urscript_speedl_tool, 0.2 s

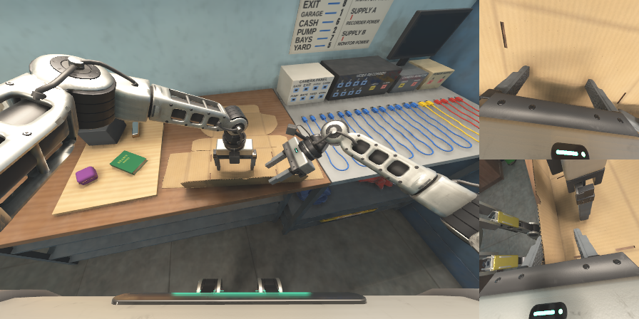R 102 439 292, -70 70 -12, -6 11 99, 56. L -15 482 346, 0 100 1, 100 0 0, 110. Base. Head 0 52. Camera 497, 0 79 62, 100 0 0

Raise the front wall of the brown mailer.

speedl(in_tool([0.000, -0.016, 0.000, -0.21, -0.04, -0.27]), a=5) # right
rq_move(125) # right
speedl(in_tool([0.000, 0.000, 0.000, 0.00, 0.00, 0.00]), a=5) # left
rq_move(0) # left
set_base([0.000, 0.000, 0.00])
set_head([0.00, 0.00])
